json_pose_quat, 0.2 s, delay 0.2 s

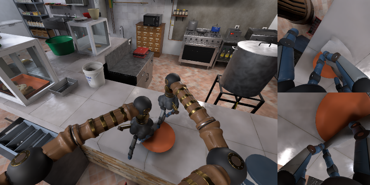R 520 -762 103, 0 0 -100, 83 56 0, 0, tips 0 -10 181, 115 0 177, -2 8 183, -116 0 177. L 422 -533 101, 0 0 -100, 83 56 1, 0, tips 0 10 182, 116 0 177, 0 -6 182, -116 0 177. Camera 87 -375 771, 70 -30 -65, -40 -92 -1
{"right": {"position": [0.520, -0.762, 0.103], "rotation": [0.001, -0.469, -0.883, 0.000], "gripper": 0.000, "thumb": [0.000, -0.010, 0.181], "index": [0.115, 0.000, 0.177], "middle": [-0.002, 0.008, 0.183], "ring": [-0.116, 0.000, 0.177]}, "left": {"position": [0.422, -0.533, 0.101], "rotation": [0.001, 0.468, 0.884, 0.003], "gripper": 0.000, "thumb": [0.000, 0.010, 0.182], "index": [0.116, 0.000, 0.177], "middle": [0.000, -0.006, 0.182], "ring": [-0.116, 0.000, 0.177]}}

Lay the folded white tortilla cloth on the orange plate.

{"right": {"position": [0.483, -0.777, 0.074], "rotation": [0.002, -0.469, -0.883, 0.001], "thumb": [0.000, 0.008, 0.171], "middle": [0.000, -0.018, 0.169]}, "left": {"position": [0.385, -0.549, 0.071], "rotation": [0.001, 0.468, 0.884, 0.002], "thumb": [0.000, -0.009, 0.171], "middle": [0.000, 0.019, 0.168]}}
